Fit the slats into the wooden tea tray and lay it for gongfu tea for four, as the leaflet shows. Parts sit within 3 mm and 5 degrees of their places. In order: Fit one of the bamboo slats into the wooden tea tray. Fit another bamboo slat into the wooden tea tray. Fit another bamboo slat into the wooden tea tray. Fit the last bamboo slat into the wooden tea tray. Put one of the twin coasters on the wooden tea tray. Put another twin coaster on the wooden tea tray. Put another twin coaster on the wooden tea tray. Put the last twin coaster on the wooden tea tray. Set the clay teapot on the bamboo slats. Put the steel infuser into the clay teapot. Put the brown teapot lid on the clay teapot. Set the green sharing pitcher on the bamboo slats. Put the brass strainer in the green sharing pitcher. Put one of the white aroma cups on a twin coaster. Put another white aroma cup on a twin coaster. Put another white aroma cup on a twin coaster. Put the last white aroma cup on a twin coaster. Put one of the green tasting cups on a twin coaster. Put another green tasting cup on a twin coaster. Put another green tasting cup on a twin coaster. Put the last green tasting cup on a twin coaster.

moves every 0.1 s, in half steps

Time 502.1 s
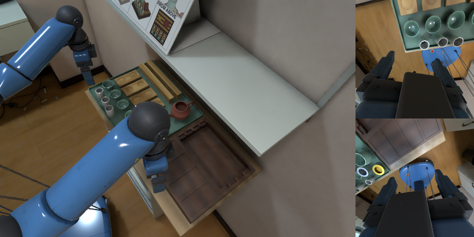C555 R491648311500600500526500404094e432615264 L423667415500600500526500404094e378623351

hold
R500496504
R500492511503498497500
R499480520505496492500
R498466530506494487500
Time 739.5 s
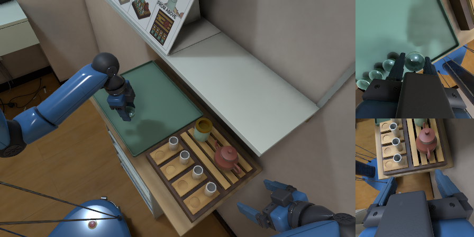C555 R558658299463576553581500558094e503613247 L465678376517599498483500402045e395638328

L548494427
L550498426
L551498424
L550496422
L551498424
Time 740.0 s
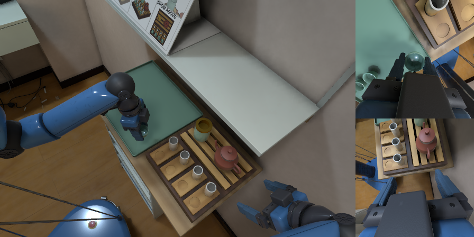C555 R558658299463576553581500558094e503613247 L479677355517599498483501402045e397638328

L552500426
L554502427
L555504429
L554504427
L552502426
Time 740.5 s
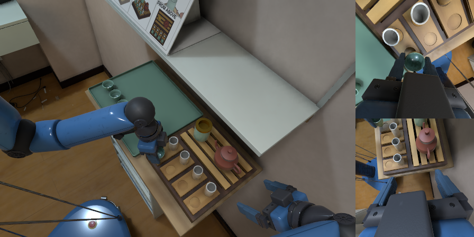C555 R558658299463576553581500558094e503613247 L493678335517599498483501402045e406637328

L552500426
L552500428
L551500430
L550498428
L550498428
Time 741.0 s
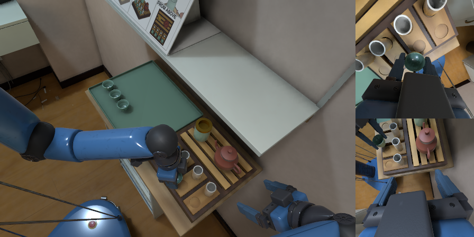C555 R558658299463576553581500558094e503613247 L507678315517599498483501402045e419634324

L547498431
L543500442
L537502456
L532506476
L524510489
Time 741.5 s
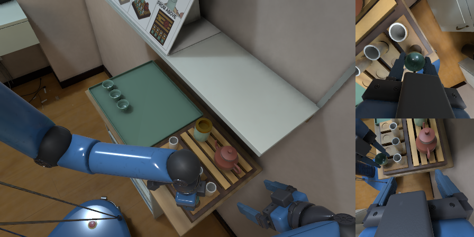C555 R558658299463576553581500558094e503613247 L519679301517599497483500402045e431630319

L518510498
L513506500
L506502500
hold
hold
hold
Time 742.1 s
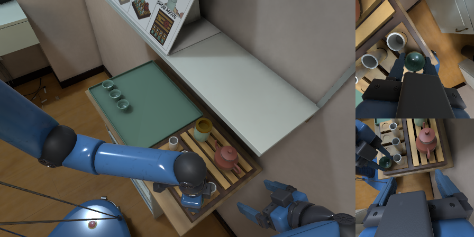C555 R558658299463576553581500558094e503613247 L522681301517599497483500402045e434628318

hold
L500502500
L498504501
L498504501
L501504502
hold
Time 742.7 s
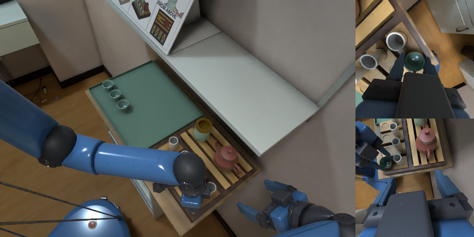C555 R558658299463576553581500558094e503613247 L522682301517599497483500402045e434628318

hold
hold
L497500499
L497502499
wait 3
L500500500500500500511
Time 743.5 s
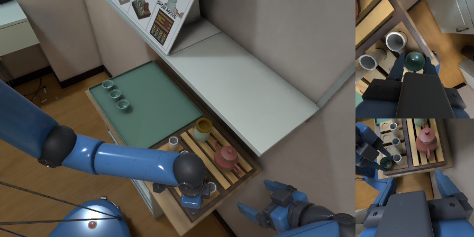C555 R558658299463576553581500558094e503613247 L522682301517599497483500402045e433629318

hold
hold
hold
hold
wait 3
L497492499
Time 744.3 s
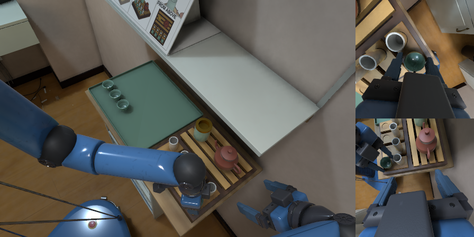C555 R558658299463576553581500558094e503613247 L522682301517599497483500402056e433628318

L497482499
L497472499
L497462499
L495450498
L492444501
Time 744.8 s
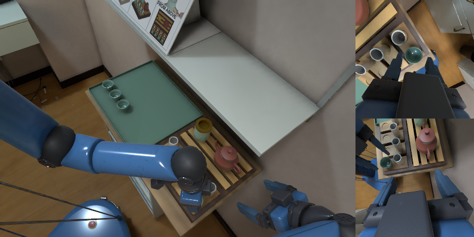C555 R558658299463576553581500558094e503613247 L521672300517598497483500402056e433628318

L476462528
L459488558
L447504575
L443506583
L440508582
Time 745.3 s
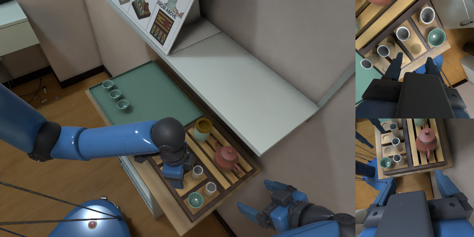C555 R558658299462576553581500558094e503613247 L510669316517598497482500402056e423633324

L442510579
L444510578
L444510580
L444510578
L445508576
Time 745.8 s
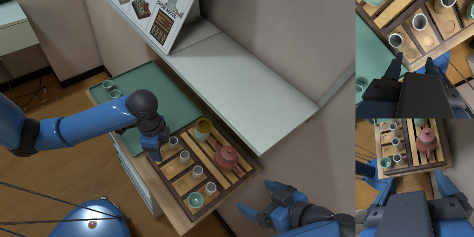C555 R558658299463576553581500558094e503613247 L492672340517598497482500402056e408637329

L442504575
L440502573501500502504
L441504573
L445508576
L442510579
